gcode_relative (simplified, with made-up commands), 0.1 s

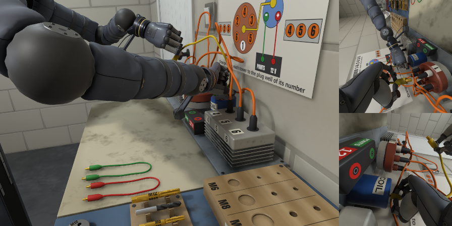R 687 -107 117, 89 10 -44, 0 98 21, 3, tips 14 34 107, 18 57 109, 7 46 62, -10 43 56, -22 42 51. L 573 19 225, 86 7 -50, -8 100 0, 0, tips 17 -38 105, 22 -55 108, 6 -45 63, -10 -43 56, -22 -42 51. Base. Camera 372 -721 321, 18 91 -37, 97 -21 -6

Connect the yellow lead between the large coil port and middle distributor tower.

T1 G91 G1 X-0.4 Y0.8 Z-0.9 A0.0 B0.0 C0.0 S0.0
